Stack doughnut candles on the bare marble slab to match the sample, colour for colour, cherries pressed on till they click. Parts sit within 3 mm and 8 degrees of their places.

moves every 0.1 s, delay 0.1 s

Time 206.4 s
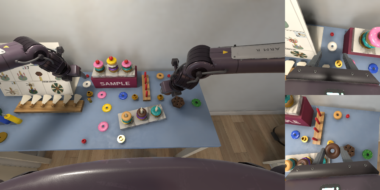C556 R530628343490590542597500524049e603535296 L409632369498590543600500505070e380542276 E498556

R479503470e483500513
R482504474e482500513
R486505478
R489503484
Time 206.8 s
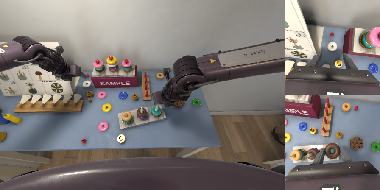C556 R521629330489591541597500525049e596534301 L409631369498590543600499505070e380542276 E498556

R494502489
R497501493
R499500496
hold
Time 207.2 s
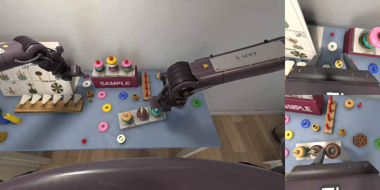C556 R518630326490591541597500525049e592535304 L409631369498590543600499505070e380542276 E498556

hold
R500500499
R501501500
R501502500
R501503500
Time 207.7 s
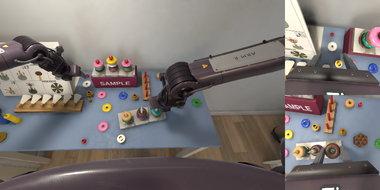C556 R518631326490591540597500525049e591535304 L409631369498590543600499505070e380542276 E498556

R501504499
R501505499
R501505500
R501505499
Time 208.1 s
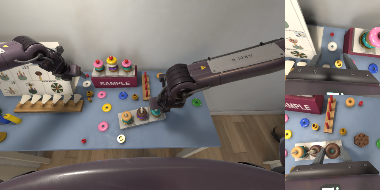C556 R518633327489591540597500525049e591536304 L409631369498590543600499505070e380542276 E498556

R501505499
R501505499
R502504499
R502504499
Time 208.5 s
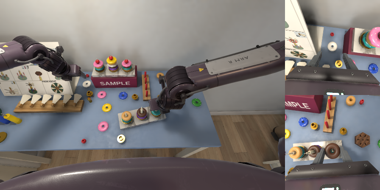C556 R518636327490591540597500525049e591538305 L409631369498590543600499505070e380542276 E498556

R501505499
R501505498
R501505498
R501505499
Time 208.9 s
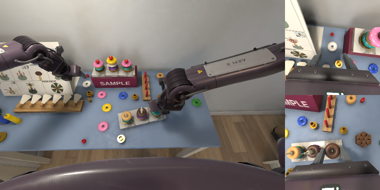C556 R518638327490591540597500525049e591539305 L409631369498590543600499505070e380542276 E498556

R501504500
R501504499
R500505499
R500505499
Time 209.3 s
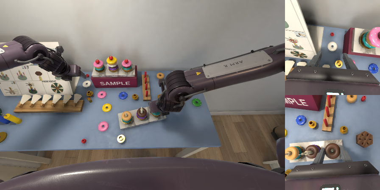C556 R518640327490591540597500525049e591541305 L409631369498590543600499505070e380542276 E498556

R501505499
R502505499
R501505499
R500505499
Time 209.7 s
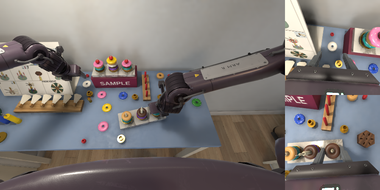C556 R518643327490591541597500525049e591542306 L409631369498590543600499505070e380542276 E498556

R501504499
R501503499
R501503498
R501503498e498500501
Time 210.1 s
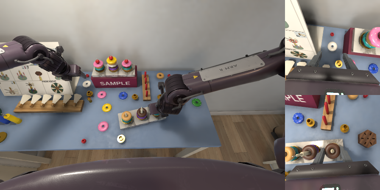C556 R518645327490591540597500525049e590544306 L409631369498590543600499505070e380542276 E498556

R500502499e498500501
Re498500501
R501500499
R501500499
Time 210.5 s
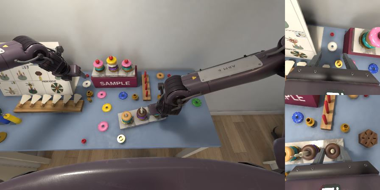C556 R518645327490591541597500525049e589543306 L409631369498590543600499505070e380542276 E498556

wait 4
R501500499
R502500499
hold
hold
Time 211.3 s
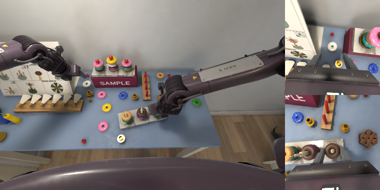C556 R518645327489591541597500525049e590543306 L409631369498590543600499505070e380542276 E498556

hold
R501501499501500500514
R501501499501500500513
hold
hold
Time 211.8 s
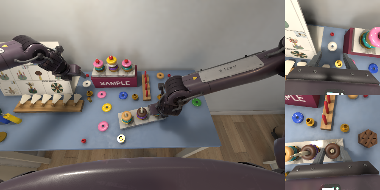C556 R518646327489590541597500525052e590544306 L409631369498590543600499505070e380542276 E498556

hold
hold
R500497499
R500495499
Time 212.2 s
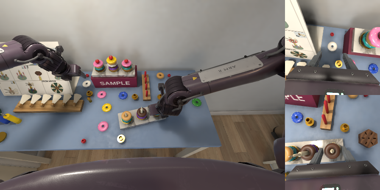C556 R518646327490591541597500525062e590544306 L409631369498590543600499505070e380542276 E498556

R501491499
R501485499
R501479500
R503474501
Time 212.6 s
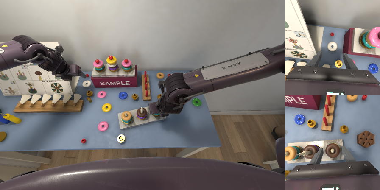C556 R518641327489590541597500525062e590542306 L409631369498590543600499505070e380542276 E498556

R505472508
R507471518
R510477529e512487490
R512489537499499500500e510494492
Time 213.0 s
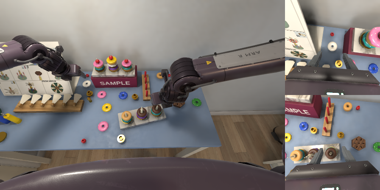C556 R520629333489590541597500525062e594535302 L409631369498590543600499505070e380542276 E498556

R512498541500496500500e509501495
R511502541500492500500
R511503541500489500506
R511503540501487501500
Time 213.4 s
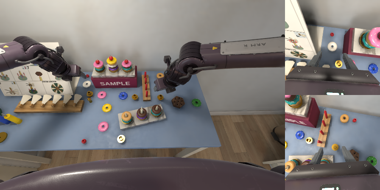C556 R525629351486591539594500533062e598535299 L409632369498591542600499505070e380542276 E498556

R511503540501486501500
R511503541501485500500
R509504541501485500500e487503509
R507506541500485500500
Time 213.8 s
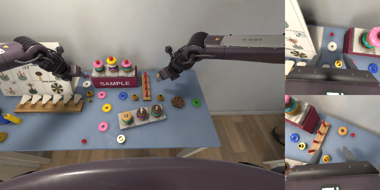C556 R529631369478591536585500553068e599538300 L409631369498590543600500505070e380542276 E498556

R504509540500486500500
R501514537501489500500
R500517532501493500500
R499518526501496500500
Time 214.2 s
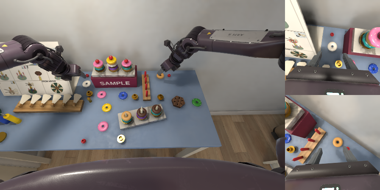C556 R531636387471591531574500568068e590540305 L409631369498590543600499505070e380542275 E498556

R498516519
R498514514
R499510509500500500500
R499506505
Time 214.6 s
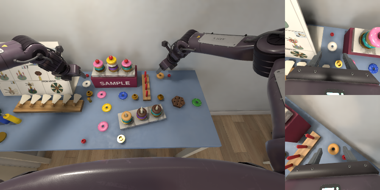C556 R530643395471591530572500570068e581547310 L409631369498590543600499505070e380542275 E498556

R500502502
hold
hold
hold
hold
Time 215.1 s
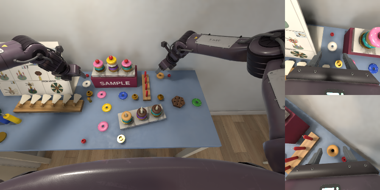C556 R530644397471591530572500570068e578548311 L409631369498590543600499505070e380542275 E498556

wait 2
L501500499
L501501500
L501502501
L501503501500501500500
L501503501
